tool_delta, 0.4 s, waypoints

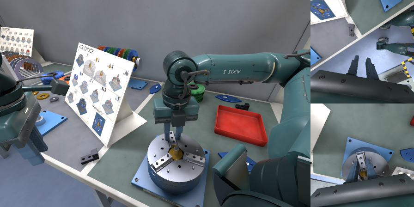R 51 318 295, 0 100 0, 99 0 12, 22. L -248 257 188, 0 100 0, 37 0 -93, 22. Base. Head -37 34. Camera 407, 0 57 82, 100 0 0

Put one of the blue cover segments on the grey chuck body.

R526535467498505505500 L500500500 B500500500
